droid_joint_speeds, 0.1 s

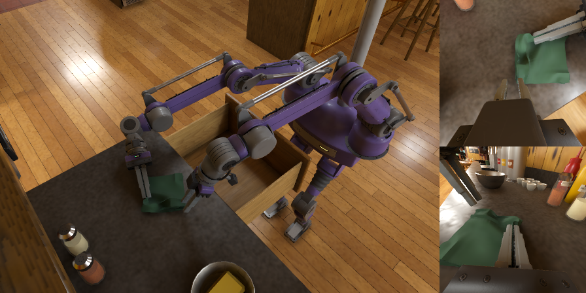R joints 12 68 93 73 78 86, 757 -124 278, 36 87 -34, 93 -38 0, 3. L joints -12 37 94 6 55 -17, 686 -3 302, 42 -21 -88, -44 -90 0, 22. Torso joints 281. Camera 919 422 1149, -42 -49 -77, -77 64 1

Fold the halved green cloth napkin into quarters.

[0.00, -0.01, 0.01, 0.00, 0.00, 0.00, 0.93, 0.00, -0.01, -0.03, 0.00, 0.00, 0.00, 0.72, 0.000]
